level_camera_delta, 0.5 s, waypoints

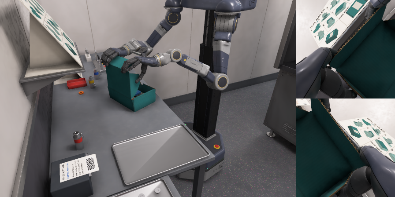R -221 375 1011, -57 63 -52, -17 -71 -69, 62, tips 13 7 125, 21 85 125, 4 84 125, -13 79 122, -28 81 109. L -99 376 882, -62 69 -38, 70 70 13, 69, tips 14 -4 124, 21 -89 126, 4 -89 125, -12 -89 122, -27 -88 109. Base. Camera 570, -2 50 87, 100 4 0

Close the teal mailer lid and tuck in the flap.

R518510516481486507499t502501500i500499500m500500500r500500500l500500500 L517508516508529520498t503497501i500500500m500501500r500501500l499497499 B500500500
